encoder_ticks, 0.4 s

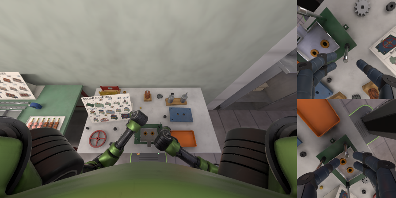R joints -58 -32 134 -37 -97 -98, 225 -101 245, -4 4 -100, -87 50 5, 26, tips 0 -22 145, 12 21 146, -12 21 147. L joints -38 -16 119 -37 -95 -103, 346 91 222, -2 -4 -100, 71 71 -4, 39, tips 0 29 145, 12 -28 146, -12 -27 147. Torso joints 775. Base. Head 0 60. Camera 98 -1 1024, 50 0 -87, 0 -100 0
1388,1679,3573,1622,940,932,26,0,-22,145,12,21,146,-12,21,147,1618,1871,3401,1622,961,876,39,0,29,145,12,-28,146,-12,-27,147,775,0,0,2048,2047,2730

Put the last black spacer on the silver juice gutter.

1388,1679,3573,1622,940,932,26,0,-22,145,12,21,146,-12,21,146,1808,1806,3483,1644,1018,765,40,0,29,145,12,-28,146,-12,-28,146,775,0,0,2048,2048,2730
